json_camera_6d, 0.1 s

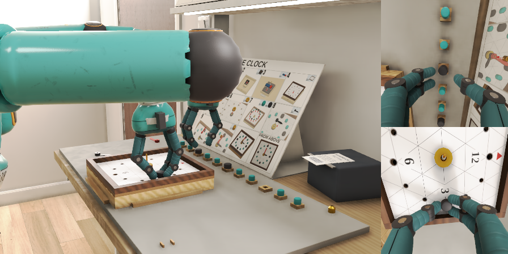R -66 93 845, 7 96 26, 89 -18 43, 9, tips 0 -13 145, 12 14 146, -12 13 146. L 29 37 1108, -6 98 19, 89 -4 46, 30, tips 0 24 146, 12 -23 146, -12 -23 146. Base. Camera 337, -1 -97 -22
{"right": {"position": [-0.066, 0.093, 0.845], "rotation": [-0.460, -0.198, 0.866, 0.885, -0.177, 0.430], "gripper": 0.009, "thumb": [0.000, -0.013, 0.145], "index": [0.012, 0.014, 0.146], "middle": [-0.012, 0.013, 0.146]}, "left": {"position": [0.029, 0.037, 1.108], "rotation": [-0.460, -0.192, 0.867, 0.886, -0.038, 0.462], "gripper": 0.030, "thumb": [0.000, 0.024, 0.146], "index": [0.012, -0.023, 0.146], "middle": [-0.012, -0.023, 0.146]}, "base": [0.000, 0.000, 0.000]}

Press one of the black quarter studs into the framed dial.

{"right": {"position": [-0.067, 0.091, 0.845], "rotation": [-0.460, -0.198, 0.866, 0.885, -0.177, 0.430], "gripper": 0.000, "thumb": [0.000, -0.008, 0.143], "index": [0.012, 0.009, 0.144], "middle": [-0.012, 0.011, 0.145]}, "left": {"position": [0.029, 0.037, 1.108], "rotation": [-0.460, -0.191, 0.867, 0.886, -0.038, 0.462], "gripper": 0.031, "thumb": [0.000, 0.024, 0.146], "index": [0.012, -0.023, 0.146], "middle": [-0.012, -0.023, 0.146]}, "base": [0.000, 0.000, 0.000]}
